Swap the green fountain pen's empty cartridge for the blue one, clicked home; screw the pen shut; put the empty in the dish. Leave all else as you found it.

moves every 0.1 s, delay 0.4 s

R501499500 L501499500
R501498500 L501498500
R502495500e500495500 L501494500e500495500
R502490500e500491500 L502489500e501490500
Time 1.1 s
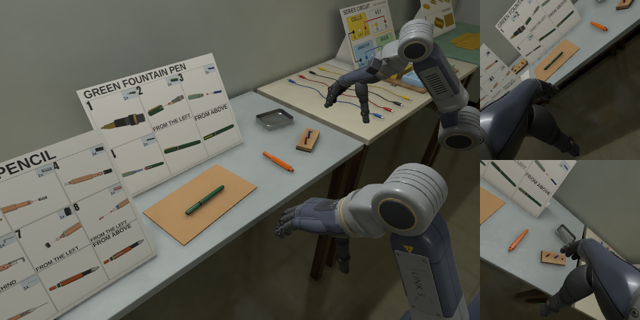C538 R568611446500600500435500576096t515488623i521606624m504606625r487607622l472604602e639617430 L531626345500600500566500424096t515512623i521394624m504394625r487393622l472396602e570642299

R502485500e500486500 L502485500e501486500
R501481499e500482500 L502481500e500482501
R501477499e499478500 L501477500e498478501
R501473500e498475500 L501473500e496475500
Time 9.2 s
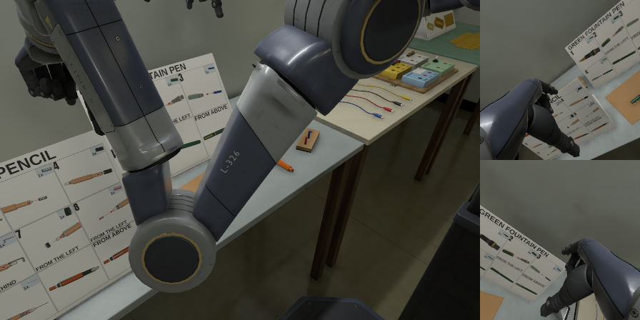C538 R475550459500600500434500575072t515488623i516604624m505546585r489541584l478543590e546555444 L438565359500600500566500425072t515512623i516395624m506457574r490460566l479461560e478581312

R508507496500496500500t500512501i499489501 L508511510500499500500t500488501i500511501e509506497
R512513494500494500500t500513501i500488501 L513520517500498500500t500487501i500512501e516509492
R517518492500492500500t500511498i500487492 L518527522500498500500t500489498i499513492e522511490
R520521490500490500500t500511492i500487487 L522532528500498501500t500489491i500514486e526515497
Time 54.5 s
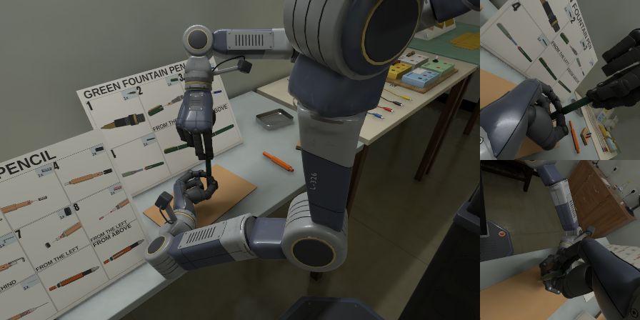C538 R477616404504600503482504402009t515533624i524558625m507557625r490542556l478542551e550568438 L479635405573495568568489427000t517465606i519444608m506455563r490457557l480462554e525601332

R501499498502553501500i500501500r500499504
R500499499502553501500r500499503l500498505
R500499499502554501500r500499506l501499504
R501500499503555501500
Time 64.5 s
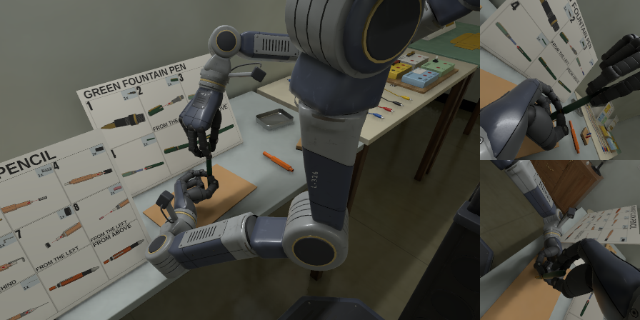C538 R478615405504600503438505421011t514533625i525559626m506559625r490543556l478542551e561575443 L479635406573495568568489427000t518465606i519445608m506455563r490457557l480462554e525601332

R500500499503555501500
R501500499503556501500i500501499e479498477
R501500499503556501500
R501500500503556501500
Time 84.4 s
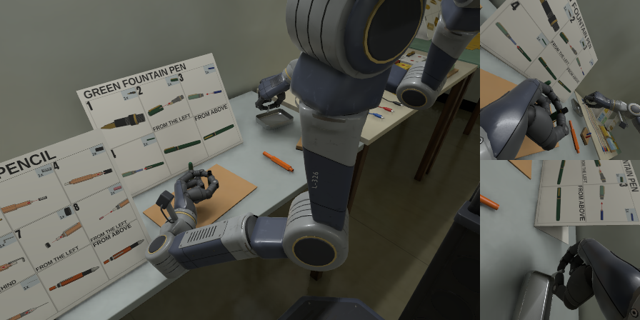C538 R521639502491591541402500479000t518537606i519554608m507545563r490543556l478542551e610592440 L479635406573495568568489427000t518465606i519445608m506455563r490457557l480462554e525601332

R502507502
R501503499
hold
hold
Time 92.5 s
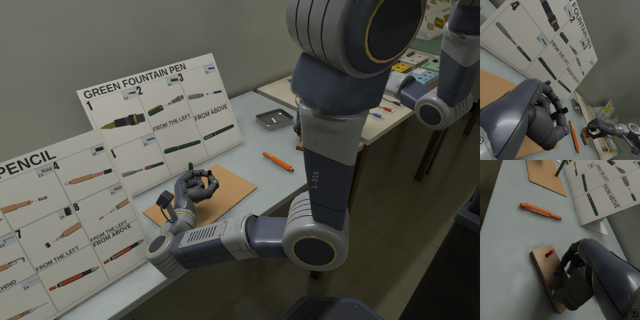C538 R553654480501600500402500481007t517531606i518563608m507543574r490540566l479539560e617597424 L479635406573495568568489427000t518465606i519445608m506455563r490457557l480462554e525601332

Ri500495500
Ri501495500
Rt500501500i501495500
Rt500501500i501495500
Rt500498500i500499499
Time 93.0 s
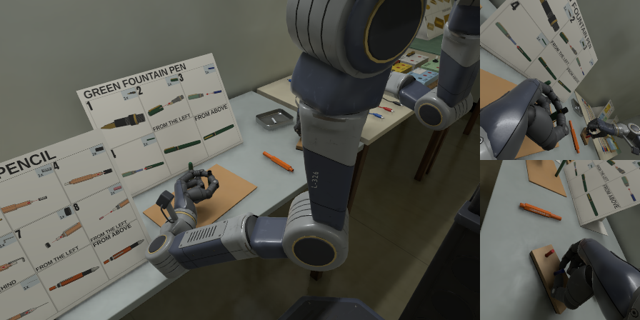C538 R553654480500600500402500481001t517535606i518559608m507543574r490540566l479539560e617597423 L479635406573495568568489427000t518465606i519445608m506455563r490457557l480462554e525601332

Rt501501498i500497498r500500499l500500499
Rt501505496i501495496m500500497r500500497l500500497
Rt501507496i501494496l501500497
Rm500500497r500500497
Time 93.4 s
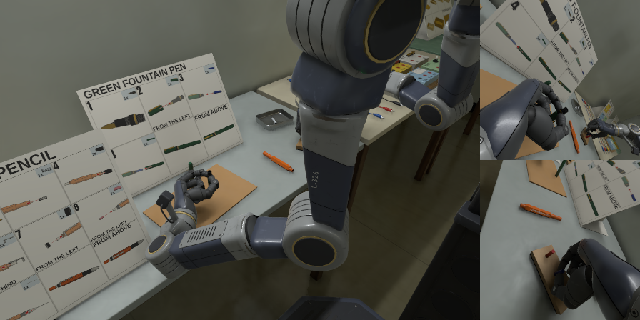C538 R553654480500600500402500481000t517535607i519555609m507543574r490540566l479539560e617597423 L479635406573495568568489427000t518465606i519445608m506455563r490457557l480462554e525601332

Rt501507498i501493497m500500497r500500497l501501497
R500498499m500500497
R500491499m500500497r500500497
R500483498m500500497r500500497l500500498
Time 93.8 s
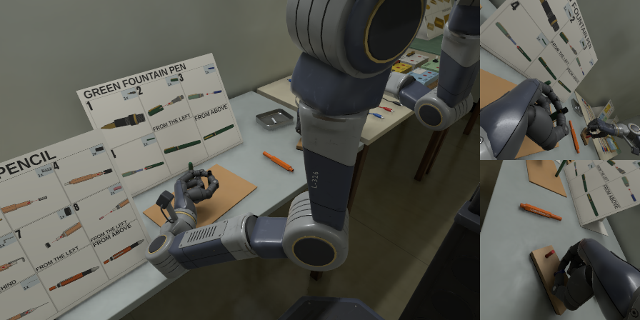C538 R553654480500600500402500481000t518536605i519554607m507543571r490540564l479539557e617597423 L479635406573495568568489427000t518465606i519445608m506455563r490457557l480462554e525601332

R497478495
R491477490500499500500m500500497r500501497l500500498
R482479481
R473482473500499500500
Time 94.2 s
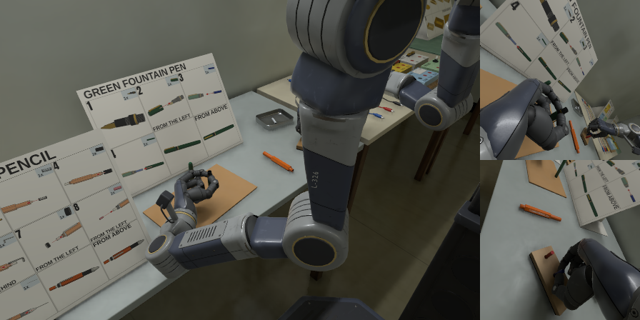C538 R553651480500600500402500481000t518536606i519554608m507543568r490540560l479540554e617597423 L479635406573495568568489427000t518465606i519445608m506455563r490457557l480462554e525601332

R467482468m500501498r499501499l500501499e494503493
R464482464500499500500
R463483462500498500500
R463485461m500501499r500502499l500501499
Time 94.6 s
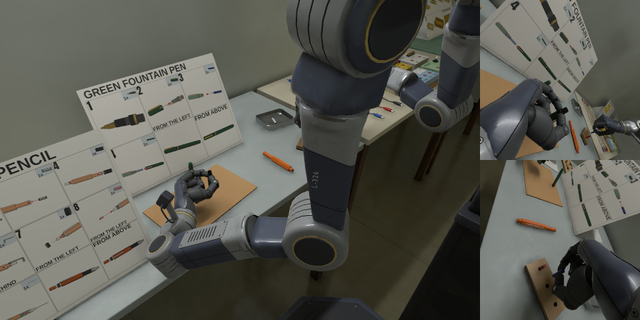C538 R549643476500600500402500480000t518536606i519554608m507543565r490541557l479540552e616598421 L480635406573495568568489427000t518465606i519445608m506455563r490457557l480462554e525601332

R463486461500499501500
R463487462500499501500
R463488461
R462490461500499501500e488494524
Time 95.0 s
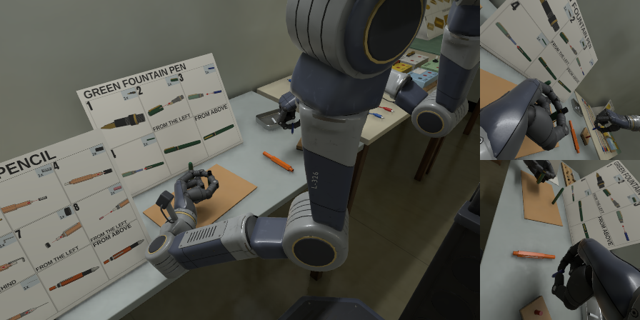C538 R533636461501600500402501478000t518536606i519554608m507544563r490541556l478541552e613599419 L479635406573495568568489427000t518465606i519445608m506455563r490457557l480462554e525601332

R461492460500498501500
R462494460
R462493460500499501500
R461492461500499501500
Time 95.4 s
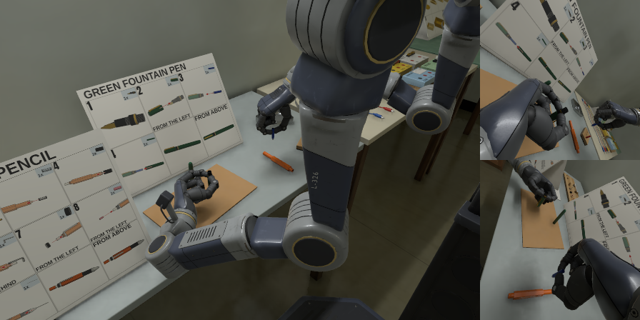C538 R517630444501600500403501477000t518536606i519554608m507545562r490543556l478542551e609598423 L479635406573495568568489427000t518465606i519445608m506455563r490457557l480462554e525601332

R464493464500499501500
R467494469
R472494473500499501500
R477494476
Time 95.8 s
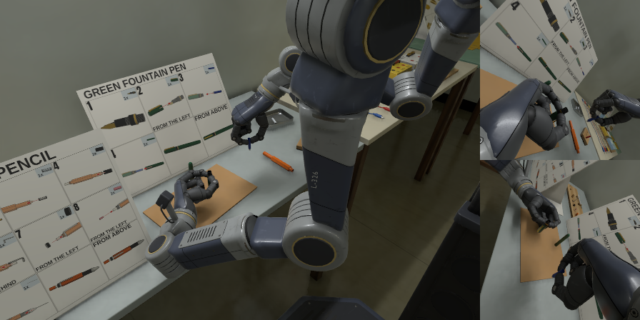C538 R497627425501600500403501474000t518536606i519554608m507545562r490543556l478542551e594593436 L479635406573495568568489427000t518465606i519445608m506455563r490457557l480462554e525601332

R482496481
R486497486
R491498490
R495498493
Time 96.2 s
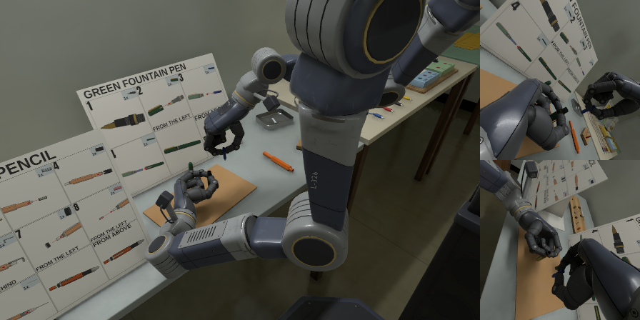C538 R484624413501600501404501472000t518536606i519554608m507545562r490543556l478542551e583589439 L479635406573495568568489427000t518465606i519445608m506455563r490457557l480462554e525601332

hold
hold
R501500500
hold
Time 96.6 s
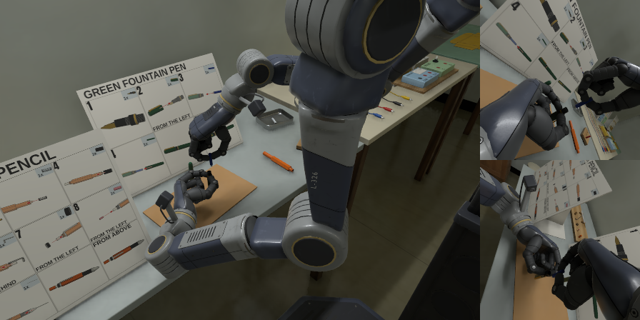C538 R477623406500600501404501472000t518536606i519554608m507545562r490543556l478542551e575587439 L479635405573495568568489427000t518465606i519445608m506455563r490457557l480462554e525601332

R501500500499500501500
R501502500495500502500
R501504501491500503500e510504502
R502505501489500503500
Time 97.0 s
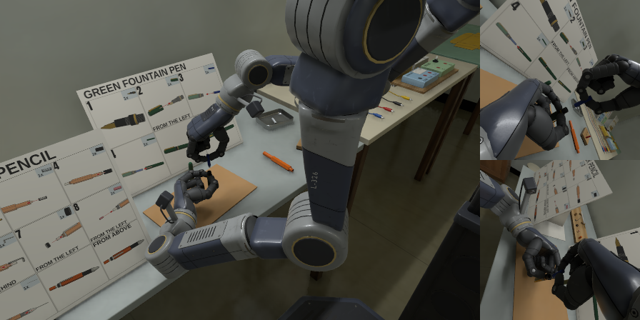C538 R477623405500600500404500472000t518536606i519554608m507545562r490543556l478542551e574586438 L479635406573495568568489427000t518465606i519445608m506455563r490457557l480462554e525601332

R502504501491500503500
R501502500495500502500
R501500500
hold
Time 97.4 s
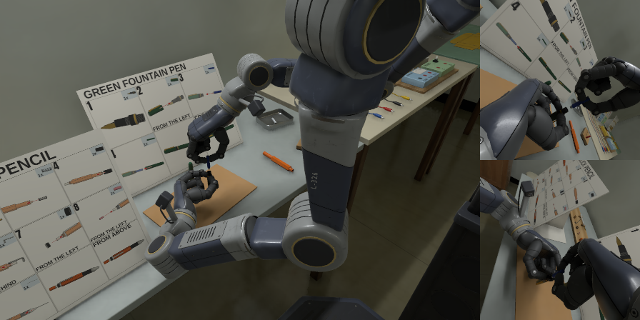C538 R477625405496599489404494473000t518536606i519554608m507545562r490543556l478542551e577588439 L479635406573495568568489427000t518465606i519445608m506455563r490457557l480462554e525601332

hold
hold
hold
R502500500
hold
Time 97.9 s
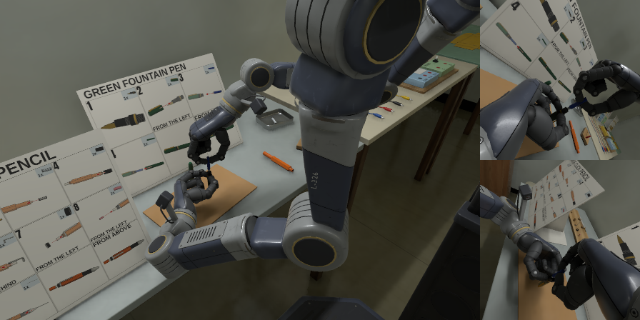C538 R477625405495599485404491473000t518536606i519554608m507545562r490543556l478542551e579589438 L479635406573495568568489427000t518465606i519445608m506455563r490457557l480462554e525601332

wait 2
R501500500
R501503499500500499500
R501505499
R501505499
R502505498500501500500
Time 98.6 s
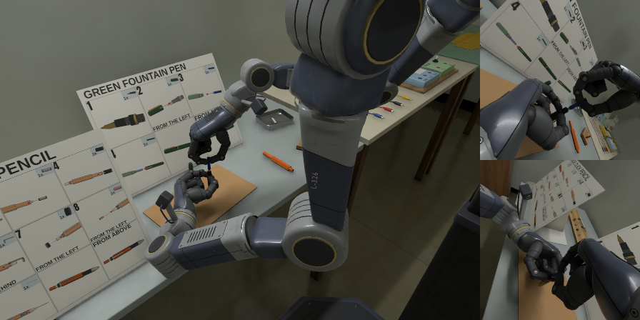C538 R477626405495599485404491473000t518536606i519554608m507545562r490543556l478542551e579589438 L479635406573495568568489427000t518465606i519445608m506455563r490457557l480462554e525601332

R502506498
R502508499
R502508499t500506498i502493496
R503508499
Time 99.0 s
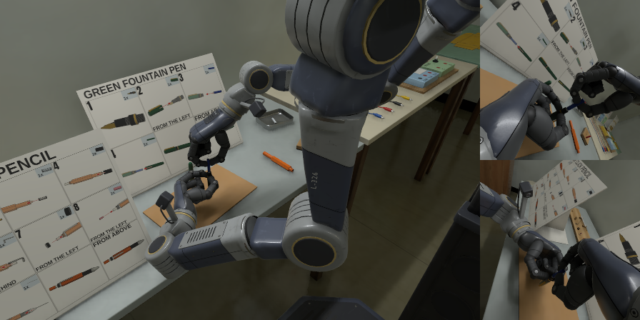C538 R477627405495599485404492474000t518536605i519554608m507545562r490543556l478542551e579589438 L479635405573495568568489427000t517465606i519445608m506455563r490457557l480462554e525601332

R503509499
R503508499
hold
hold
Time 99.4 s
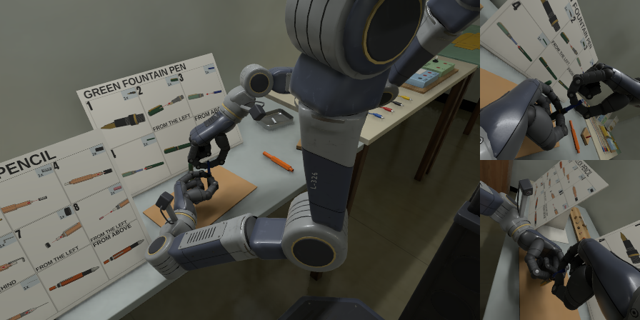C538 R477629405495599485404491474000t518536605i520553607m507545562r490543556l478542551e579589437 L479635405573494568568489427000t517465606i519444608m506455563r490457557l480462554e525601332

hold
R502503499
R502500499
R501498500
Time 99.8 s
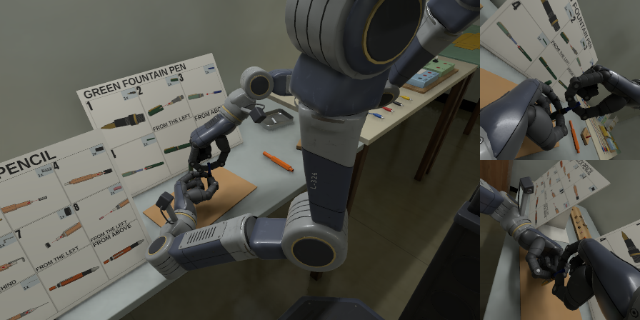C538 R477630405495599485404491474000t517536605i521553607m507545562r490543556l478542551e580590437 L479635405573494568568489427000t516465606i519444608m506455563r490457557l480462554e525601332

R501497500
Rt502507497
hold
hold
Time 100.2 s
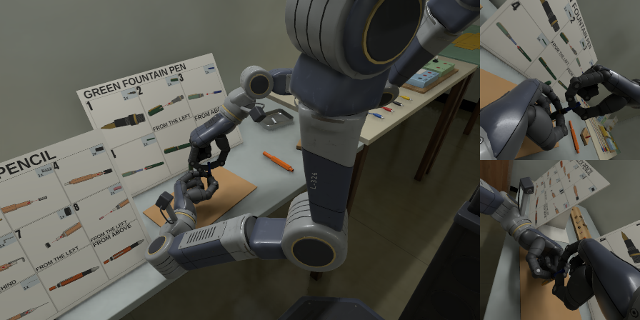C538 R477629405496599485404492474000t517536606i521553607m507545562r490543556l478542551e579590437 L479635405573494568568489427000t517465606i519445608m506455563r490457557l480462554e525601332

hold
R501499500
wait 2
Rt501504498i499496498
Rt499500500i500499500
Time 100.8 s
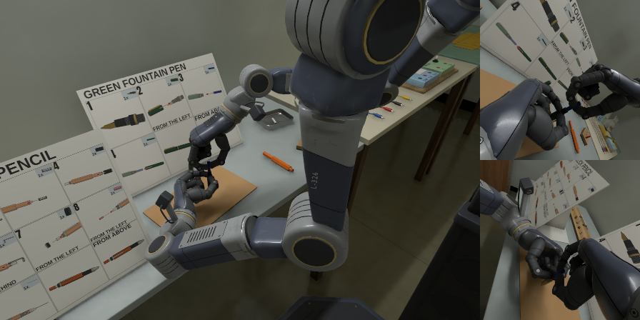C538 R477629405496599485404492474000t517536606i521553608m507545562r490543556l478542551e579589437 L479635406573495568568489427000t517465606i519445608m506455563r490457557l480462554e525601332

Rt500498500i500501500
Rt500497501i501503500
Rt501496501i501504500
Rt501494501i500508500m500499503r500499502l500499501
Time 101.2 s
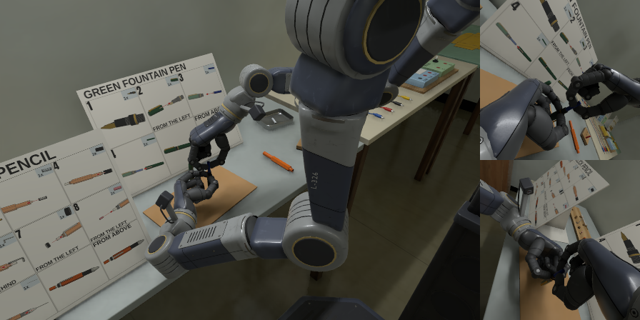C538 R477629405496599485404492474000t517536606i521553608m507545562r490543556l478542551e579589437 L479635406573495568568489427000t518465606i519445608m506455563r490457557l480462554e525601332

Rt501498499i499507500m500499506r500497503l501497503
Rt500500499i497505500r500499505l501498505
Rm499500506r500499503
Rt500501500m499500506r500501505l500500502
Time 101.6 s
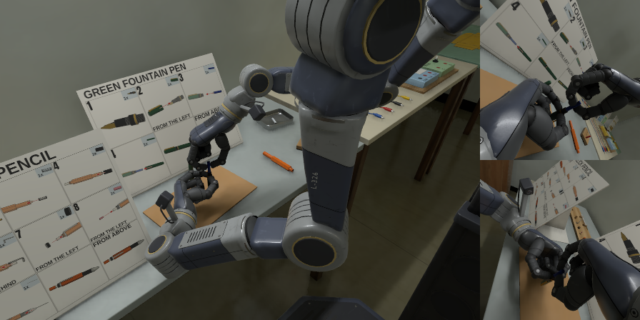C538 R477629405496599485404492474004t517532607i522557608m507545562r490543556l478542551e579589437 L479635406573495568568489427000t518465606i519445608m506455563r490457557l480462554e525601332

R501494500i499500500m500500505r500499505l500501503
R501485501i499500500m500500503r500499505
R499476505501500500500m500500502l500500503
R494470511503499499500
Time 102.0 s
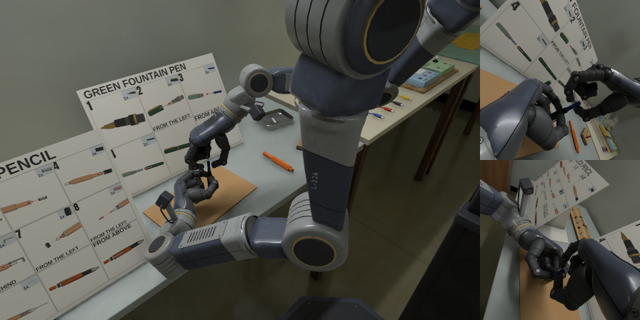C538 R477629405496599485404492474007t517531606i519563608m506544569r490541561l479539555e579589437 L479635406573495568568489427000t518465606i519445608m506455563r490457557l480462554e525601332

R487475519505499499500
R479489527507500498500
R477500527508500498500l501500501
R480501523507499498500
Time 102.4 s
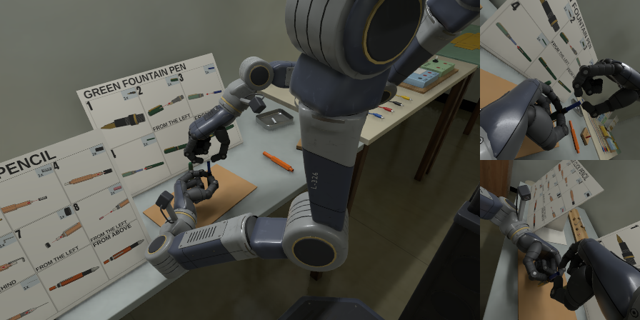C538 R476623406496599486404492474007t517531606i518563608m506544574r490540566l478540558e578588438 L479635406573495568568489427000t518465606i519445608m506455563r490457557l480462554e525601332

R487500516505499499500e486486506
R493500509503500500500
R498500504
hold
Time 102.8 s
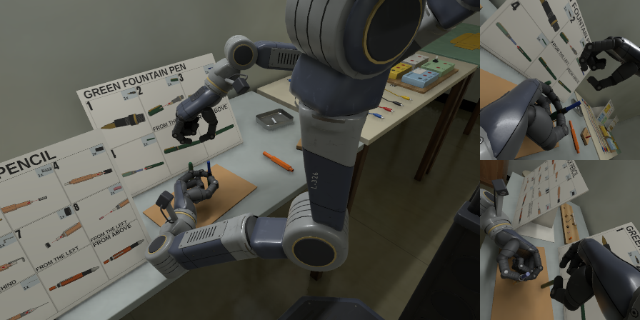C538 R468618416499600495404497473007t517531606i518563608m506544574r490540566l478539559e568580443 L479635406573495568568489427000t518465606i519445608m506455563r490457557l480462554e525601332

R501499500
hold
hold
Rt500499501i500501502
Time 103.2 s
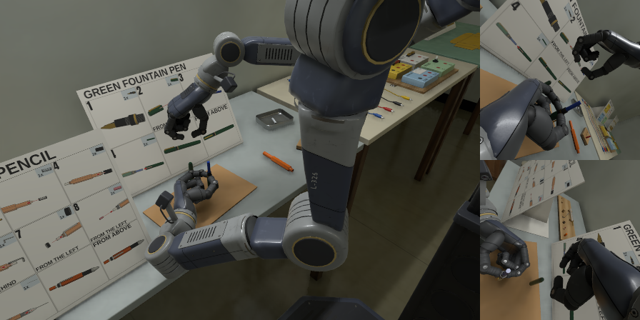C538 R464618421500600500404500472007t517531606i518563608m506544574r490540566l479539560e564576445 L479635406573495568568489427000t518465606i519445608m506455563r490457557l480462554e525601332

Rt501493508i499510511m500501509
Rt501479517i499524517m499514535
Rt499466517i503536514m499536548
Rt499468509i506531505m500558539
Rt497476500i505518499m501544518
Ri504506499m501527502
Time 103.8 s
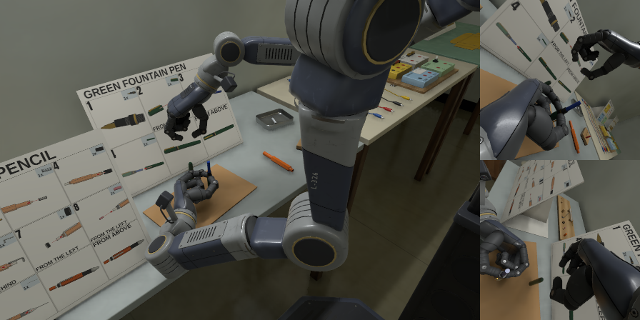C538 R464618422500600500404500472014t518527611i517569615m506544580r490540566l479539560e564576445 L479635406573495568568489427000t518465606i519445608m506455563r490457557l480462554e525601332

Rm501512499
hold
R501500500t500507501i500496501m500496500
R502504500t500511501i500488501m500488500
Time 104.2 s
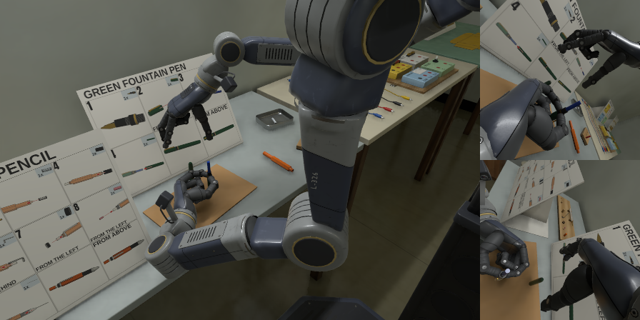C538 R464618421500600500404500472096t516489624i522605625m506599626r490540566l479539560e564576445 L479635406573495568568489427000t518465606i519445608m506455563r490457557l480462554e525601332

R502508500t500514501m500488500
R501512500t500512500m500488500
R501514499t500512500i500493499m500488500
R501518498t500513500i500491499m500488500
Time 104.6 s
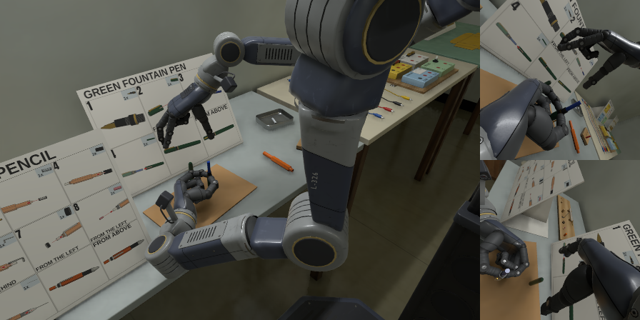C538 R464619422500600500404500472090t515494624i523599626m506599625r490540566l479539560e564577445 L479635406573495568568489427000t518465606i519445608m506455563r490457557l480462554e525601332

R501520498501500500500t500513500i500490500m500488500
R501522499t500511500i500489500m500488500
R501523499t500509500i500488500m500488500
R501521499t500508500i500488500m500495500
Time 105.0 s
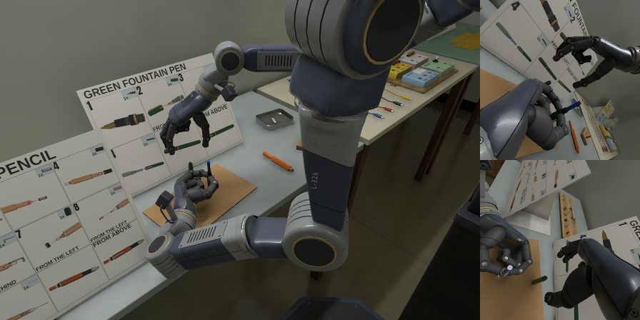C538 R464624421500600500404500472065t515507624i523589626m506586625r490540566l479539560e565578444 L479635406573495568568489427000t518465606i519445608m506455563r490457557l480462554e525601332

R501517499t500502500i500495500m500496500
R502513500t500503500i500495500m500498500
R502511500i500498499
R502508500t500507499i500496499m500496499r500500498l500500498
